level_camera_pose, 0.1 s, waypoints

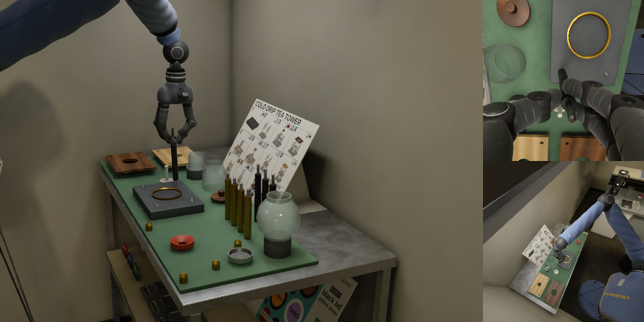R -201 451 1632, -4 100 0, -91 -4 -40, 1, tips 0 -12 176, 15 8 177, -15 14 178. Base. Camera 643, 0 31 95, 100 -1 0
R450613658496600500409496460001t500500500i500500500m500500500 B500500500

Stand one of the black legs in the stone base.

R450613658497600500409497460000t500519491i500490495m500480492 B500501500
